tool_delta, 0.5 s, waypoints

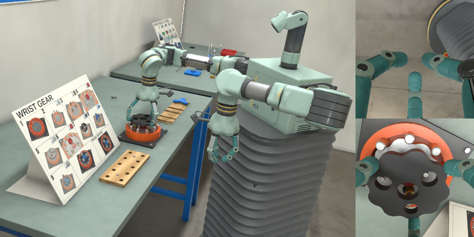R -67 592 1354, 0 100 0, -41 0 -91, 97, tips 0 -54 147, 40 23 146, -60 33 146. L 184 536 987, 0 100 0, -32 0 95, 21, tips 0 18 146, 16 -9 147, -16 -9 147. Base. Camera 676, 4 39 92, 99 -11 0

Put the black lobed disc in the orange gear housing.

R500500513500499499485t500522497i473486493m533481499 L500500500500500500499t500500500i500500500m499500500 B500500500
